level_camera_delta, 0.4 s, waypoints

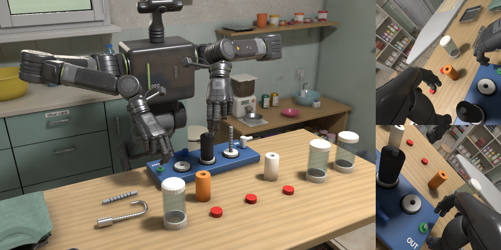R -108 493 937, 0 100 0, 63 0 -78, 48, tips 15 15 124, 24 79 125, 7 79 125, -10 40 66, -21 39 60. L 65 403 960, 0 100 -1, 11 1 99, 60, tips 15 -9 124, 23 -84 125, 6 -84 126, -10 -40 66, -21 -39 59. Camera 576, -1 39 92, 100 3 0

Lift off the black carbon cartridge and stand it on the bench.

R502500504501500500502t500499500i500501500m500501500r500500500l500500500 L478542532501502500501t500500500i500500500m500500500r500500500l500500500
